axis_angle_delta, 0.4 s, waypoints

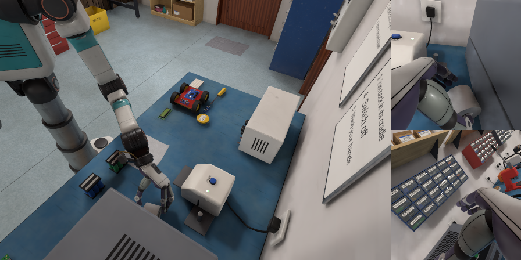R 477 6 454, 46 87 -17, 89 -45 13, 93, tips 15 -10 122, 21 103 119, 4 105 123, -13 105 119, -28 101 98. L 512 360 66, 62 -34 -71, -49 -87 0, 69, tips 15 -6 122, 21 -90 123, 4 -91 123, -13 -91 119, -28 -91 103. Camera 794 397 740, -63 20 -75, 26 97 5

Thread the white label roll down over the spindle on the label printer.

right position: 0.0 0.0 0.0
left position: 0.2 0.0 -1.0; rotation: 0.61 0.49 0.62 0.1; gripper: 6.7; thumb: 0.0 -0.1 0.0; index: 0.0 0.2 0.0; middle: 0.0 0.3 0.0; ring: 0.0 0.2 0.0; little: 0.0 -0.4 -0.1
